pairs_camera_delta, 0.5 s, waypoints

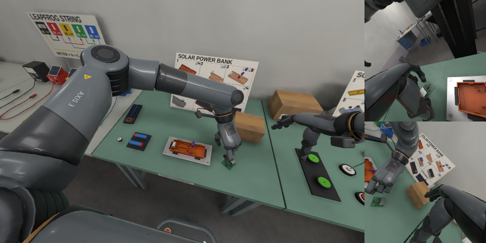R 346 60 421, 0 67 74, -13 -73 67, 96, tips 17 -13 122, 29 106 123, 6 107 125, -18 107 121. L 168 122 541, 3 68 74, -38 -67 63, 25, tips 17 -18 108, 27 -75 109, 6 -44 74, -13 -40 67. Base. Camera 534, 0 -68 -74

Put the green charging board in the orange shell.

R: position x=+0 y=+1 z=+0 thumb thumb_x=+0 thumb_y=+0 thumb_z=+0 | L: position x=+46 y=+28 z=+9 rotation rx=-0.4 ry=-21.6 rz=-20.8 grip=+1 thumb thumb_x=+0 thumb_y=+0 thumb_z=+1 index index_x=+0 index_y=+0 index_z=+0 middle middle_x=+0 middle_y=+0 middle_z=+0 ring ring_x=+0 ring_y=+0 ring_z=-1 | base forward=+0 left=+0 turn_left=+0.0
